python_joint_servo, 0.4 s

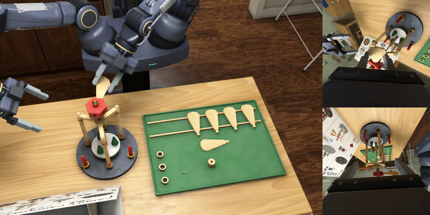R joints 56 50 75 59 -24 93 -80, 537 -333 256, 9 70 -70, -99 12 -1, 110. L joints -26 29 17 99 -25 21 51, 475 -138 276, 43 -60 -67, 22 79 -57, 44. Torso joints 531. Base. Camera 1182 -77 1082, -59 10 -80, 16 99 1
right.servo_j([0.973, 0.874, 1.309, 1.027, -0.419, 1.617, -1.402])
right.gripper.move(0.110)
left.servo_j([-0.455, 0.506, 0.301, 1.733, -0.443, 0.366, 0.891])
left.gripper.move(0.044)
torso.move(0.531)
base.move(0.000, 0.000, 0.000)

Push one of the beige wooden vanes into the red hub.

right.servo_j([0.930, 0.847, 1.309, 1.058, -0.399, 1.584, -1.341])
right.gripper.move(0.075)
left.gripper.move(0.034)
